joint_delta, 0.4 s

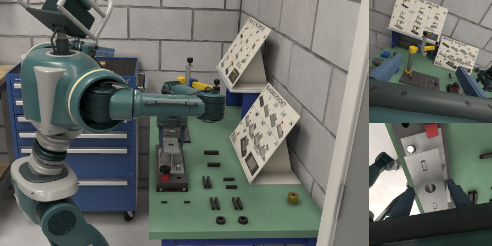R joints 87 28 -97 109 -95 83 22, 396 -67 106, 0 0 -100, 86 -51 0, 66. L joints -1 37 56 126 -84 77 -18, 386 400 357, 87 -48 -12, -47 -88 8, 110. Torso joints 413. Base. Camera -418 -1258 750, 55 75 -36, 82 -58 4

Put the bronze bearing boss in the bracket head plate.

R511501510503514511500501 B500500500
